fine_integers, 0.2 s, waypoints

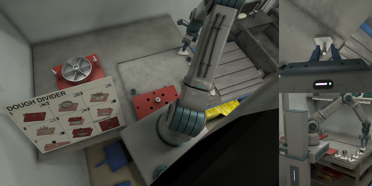R 449 -400 56, 0 0 -100, 45 -89 0, 33. Base. Camera 15 224 809, 36 -24 -90, -51 -86 2
44914,-39950,5620,-30550,-7234,-62,3277,0,0,0

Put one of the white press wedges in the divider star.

44989,-39650,5608,-30636,-7093,-77,0,9,0,-4
